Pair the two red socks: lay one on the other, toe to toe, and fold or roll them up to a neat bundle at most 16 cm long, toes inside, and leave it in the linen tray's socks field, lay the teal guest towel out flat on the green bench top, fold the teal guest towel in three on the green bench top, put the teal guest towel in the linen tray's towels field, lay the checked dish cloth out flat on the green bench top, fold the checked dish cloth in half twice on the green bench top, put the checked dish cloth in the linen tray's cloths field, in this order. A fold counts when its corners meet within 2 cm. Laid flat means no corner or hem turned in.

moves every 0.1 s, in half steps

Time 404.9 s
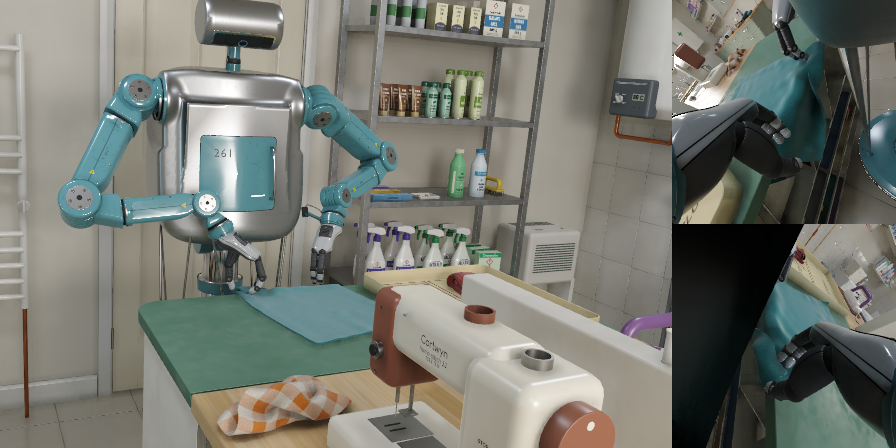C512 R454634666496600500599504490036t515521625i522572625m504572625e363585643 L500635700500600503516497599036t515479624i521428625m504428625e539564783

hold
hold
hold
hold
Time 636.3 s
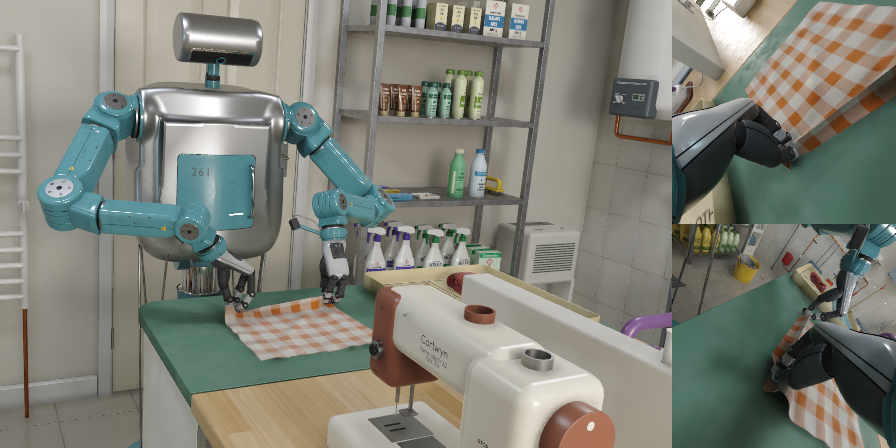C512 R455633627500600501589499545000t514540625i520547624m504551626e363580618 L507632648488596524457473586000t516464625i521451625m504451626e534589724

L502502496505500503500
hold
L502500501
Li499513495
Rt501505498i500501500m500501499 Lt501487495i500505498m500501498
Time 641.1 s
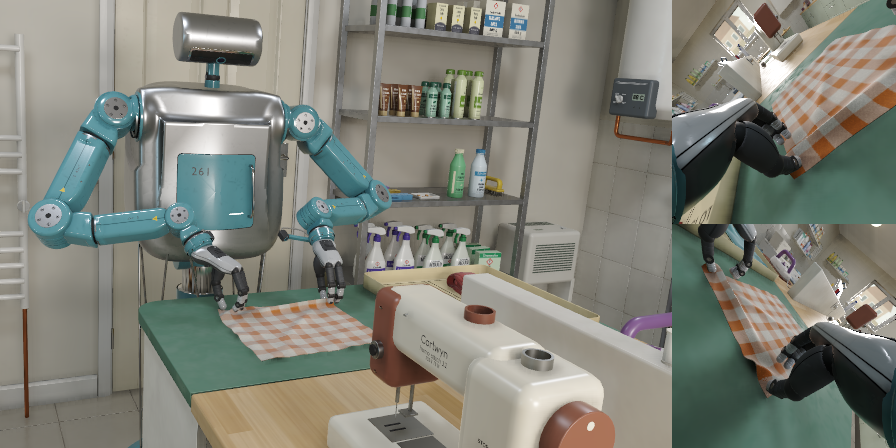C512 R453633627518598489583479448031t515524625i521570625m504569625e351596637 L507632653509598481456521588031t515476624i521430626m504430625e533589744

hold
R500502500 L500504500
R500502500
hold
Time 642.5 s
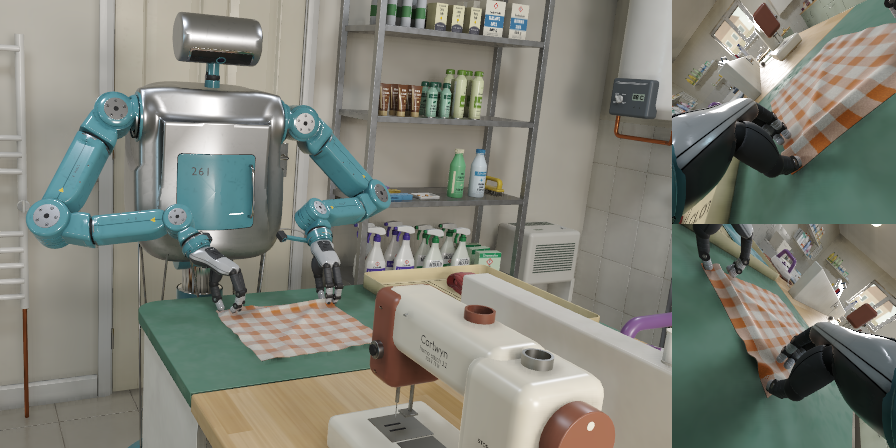C512 R451634628518598489583479448030t515524624i521570625m504569625e350596638 L505634656509598481456521588031t515476624i521430626m504430625e533589746

R494504504 L494502513
R494504504 L497504512
R494504504 L497504510
Rt500498500
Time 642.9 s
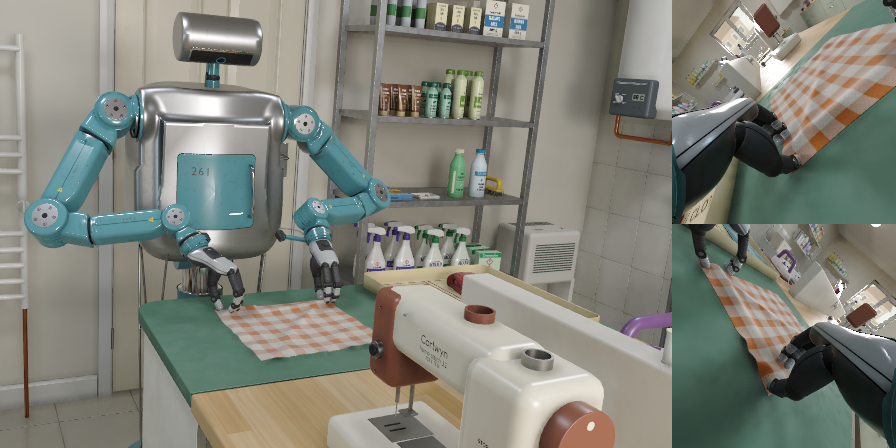C512 R450634629518598488583479448028t515526624i521570625m504569625e348596638 L505634658509598481456521588029t515475624i521430626m504430625e533588748

L499502502
Rt499496500
Lt499503501
R499488502t499496501 L500488500
R499466502t500496501 L502466501
R504452495502506501500t500499501 L505452494502500501500t500501500
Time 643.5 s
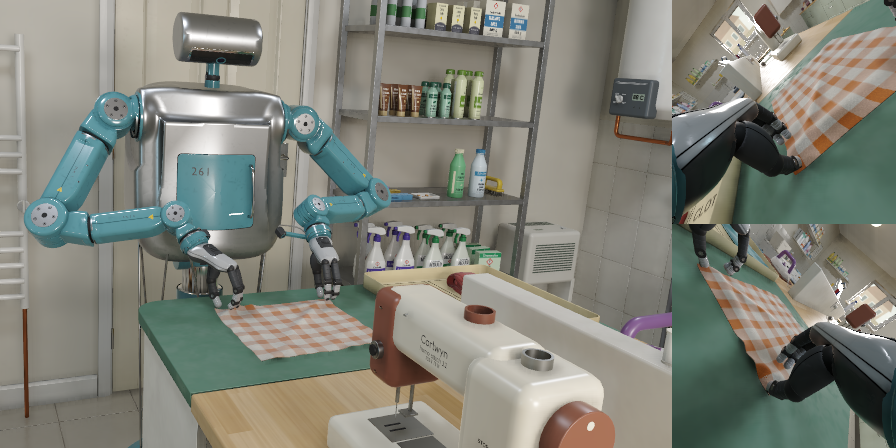C512 R450631629518598489583479448032t515522625i521570625m504569625e348596638 L505631658509598482456520588032t515477625i521430626m504430625e534588748

R509454486505516504500t501501500 L508456484505498503500
R515462474507522508500 L514462471509498504500t500499500
R523468458507522508500t500502500 L519466460509498504500t500499500
R526474450507524508500t500501500 L523472451509496504500
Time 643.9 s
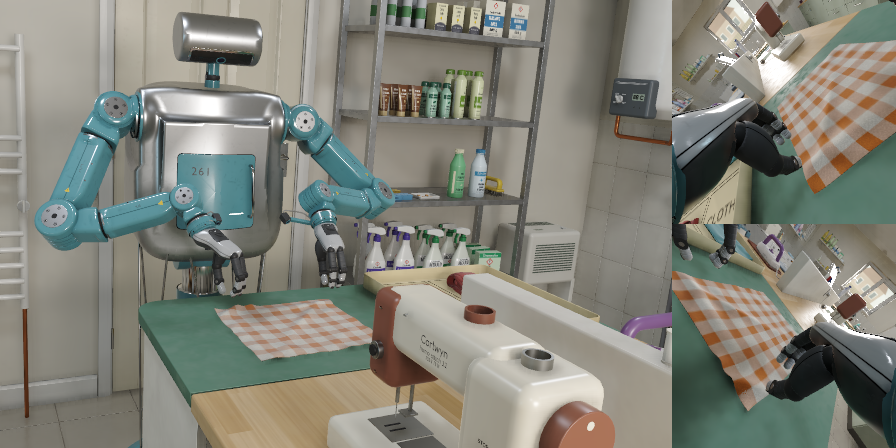C512 R453622623512599491575485436031t515523625i521570625m504569625e357596634 L507622653507599487455515588032t515477625i521430626m504430625e536587740

R527480449506524510500e560490476 L525478448509496504500
R526486450507522508500 L523486451509498504500
R523494451508522506500 L523494458509498504500
R520502454506522505500 L521500461507498503500e502494463
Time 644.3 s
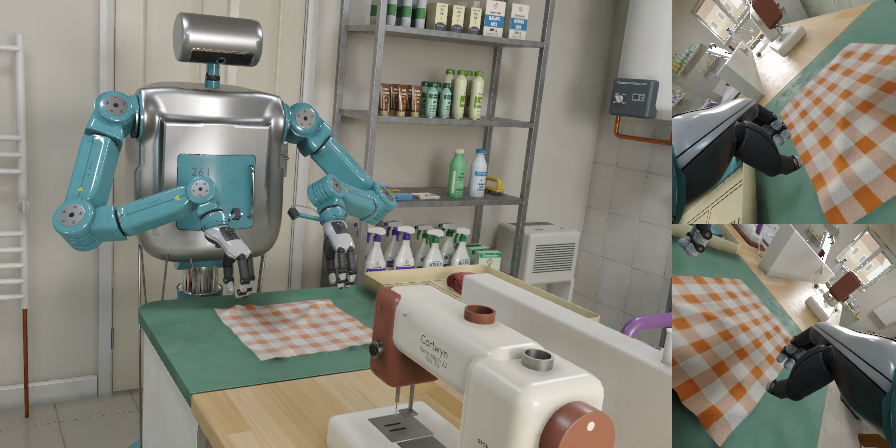C512 R458619613505600496564494423031t515524625i521570625m504569625e369594630 L512619642504600494452507588031t515476625i521430626m504430625e535589729

R519504456505520504500 L521504461505498504500
R521508457505520504500 L521508461505500504500
R523516456505520504500 L518512462507500503500
R518514467505516504500 L514510471
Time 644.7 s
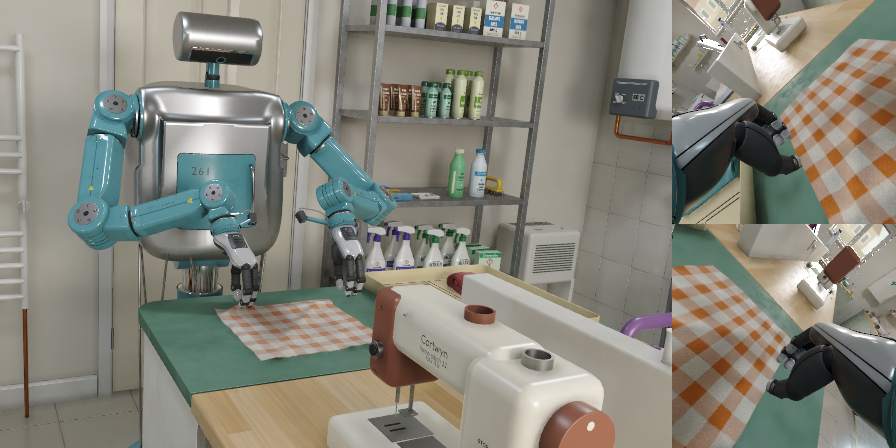C512 R462622603501600500551499414031t515524625i521570625m504569625e378592629 L516621634501600499452501588031t515476625i521430626m504430625e535588721

R508506484502508501500 L506504487502500501500
hold
hold
hold
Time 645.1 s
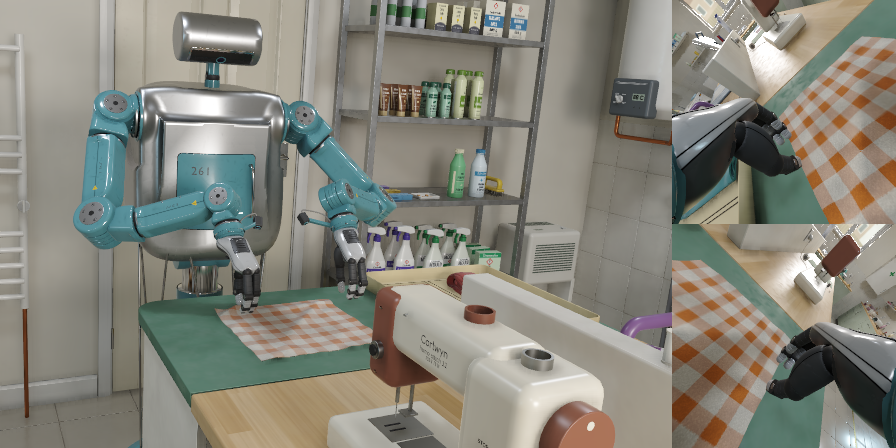C512 R463622601500600501548500412031t515524625i521570625m504569625e380592629 L517621633500600500452500588031t515476625i521430626m504430625e535588720

R503512499 L501512498
R503522499 L501524498
R502526501500502500500 L498530499
R502524501 L498530499
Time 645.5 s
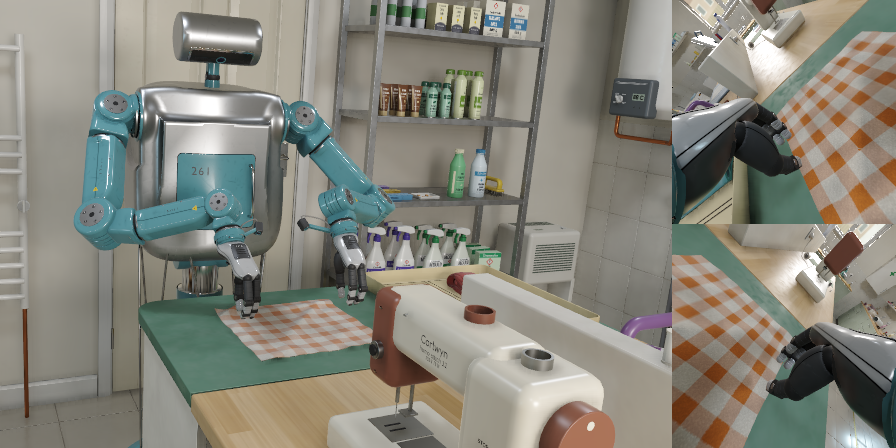C512 R463626601500600501548500412031t515524625i521570625m504569625e379593630 L517625632500600500452500588031t515476625i521430626m504430625e534589721

R502524501 L499530497
R500526500 L500528496498498499500
R501526498 L501528498
R501524498498502499500 L501526498
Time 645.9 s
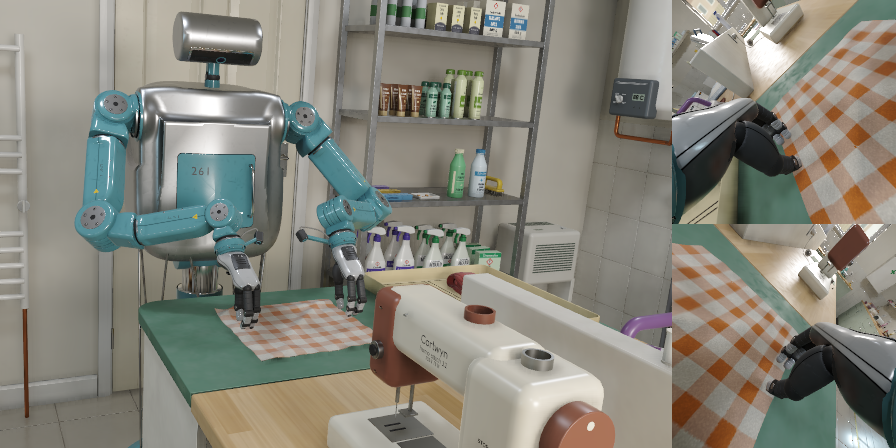C512 R463631601500600501548500412031t515524625i521570625m504569625e379594632 L517631632501600500451501587031t515476625i521430626m504430625e532591722

R500516500 L501518498
hold
hold
hold
R499504502 L496500505501500503500
